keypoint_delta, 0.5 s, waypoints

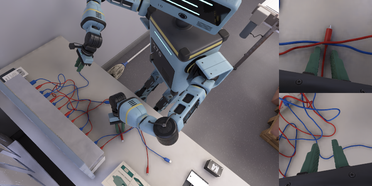R -231 856 634, -46 86 -24, -46 0 89, 27. L 39 991 313, 14 86 -49, -96 0 -27, 22. Base. Camera 1008, 13 86 50, 99 -15 0

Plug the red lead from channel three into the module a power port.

R500500500 L510502463500501500500501500 B500500500
